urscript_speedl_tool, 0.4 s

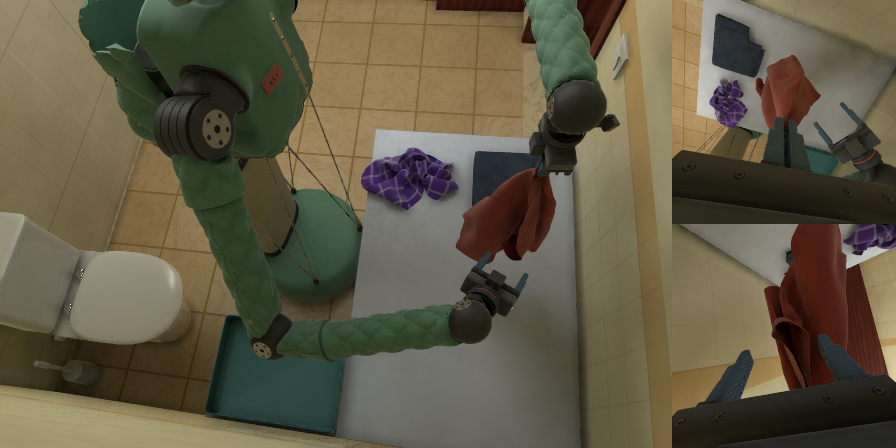R 260 1151 353, 52 52 68, -81 4 58, 81. L 314 944 497, 0 100 0, -5 0 -100, 3. Base. Camera 1547, -10 92 38, 99 11 0

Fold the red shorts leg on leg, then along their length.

speedl(in_tool([0.010, 0.015, 0.039, 0.03, 0.02, 0.33]), a=5) # right
rq_move(61) # right
speedl(in_tool([0.000, 0.000, 0.000, 0.00, 0.00, 0.00]), a=5) # left
rq_move(255) # left
set_base([0.000, 0.000, 0.000])
